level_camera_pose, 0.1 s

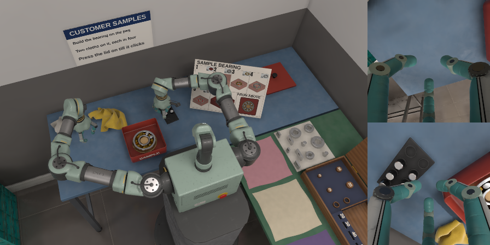R -107 1468 1002, 0 100 1, -76 0 -66, 29, tips 0 -22 147, 19 11 146, -19 11 146. L -484 1394 815, 0 100 0, 89 0 46, 45, tips 0 30 147, 27 -15 146, -26 -15 147. Base. Camera 1560, 0 84 54, 100 -1 0
R473867500500600501424500434029t500500500i500500500m500500500 L379849454500600500589500546045t500500500i500500500m500500500 B500500500

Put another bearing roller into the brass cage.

R482869510500600501424501434029m501500500 L379849454500600500589500546044
